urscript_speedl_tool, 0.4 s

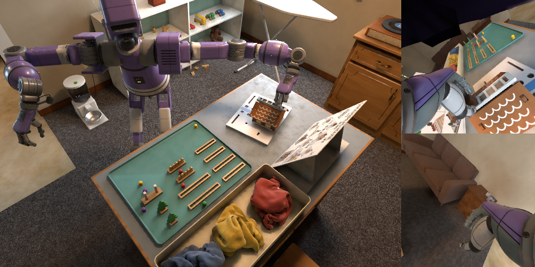R -694 814 675, 0 100 0, -41 0 -91, 34, tips 15 22 125, 24 71 126, 6 71 125, -10 40 66. L 387 834 921, 9 99 -12, 58 5 82, 29, tips 15 -25 124, 24 -69 125, 6 -69 125, -10 -40 65. Base. Camera 1816, 0 76 65, 100 1 0

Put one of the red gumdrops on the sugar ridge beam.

speedl(in_tool([0.000, 0.000, 0.000, 0.00, 0.00, 0.00]), a=5) # right
rq_move(165) # right
set_thumb([0.000, 0.000, 0.000]) # right
set_index([0.000, 0.000, 0.000]) # right
set_middle([0.000, 0.000, 0.000]) # right
set_ring([0.000, 0.000, 0.000]) # right
speedl(in_tool([-0.001, -0.013, -0.041, 0.00, 0.00, 0.00]), a=5) # left
rq_move(178) # left
set_thumb([0.000, 0.000, 0.000]) # left
set_index([0.000, 0.000, 0.000]) # left
set_middle([0.000, 0.000, 0.000]) # left
set_ring([0.000, 0.000, 0.002]) # left
set_base([0.000, 0.000, 0.000])
